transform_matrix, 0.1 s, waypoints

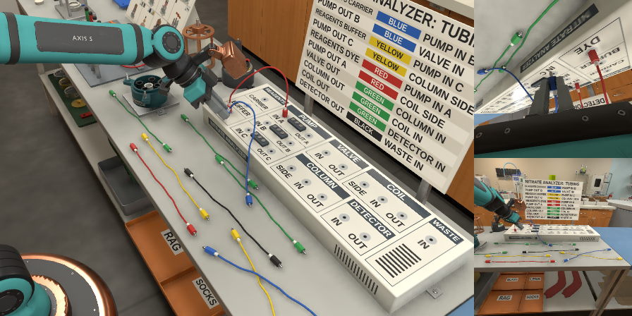R 672 -99 117, 48 -39 -78, 63 78 0, 14. Camera 105 -848 769, 48 59 -65, 78 -63 0
matrix: -0.612 0.625 0.485 0.672 0.491 0.780 -0.387 -0.099 -0.620 0.001 -0.784 0.117; gripper: 0.014

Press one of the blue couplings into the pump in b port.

matrix: -0.583 0.528 0.617 0.697 0.371 0.849 -0.376 -0.117 -0.723 0.010 -0.691 0.116; gripper: 0.000
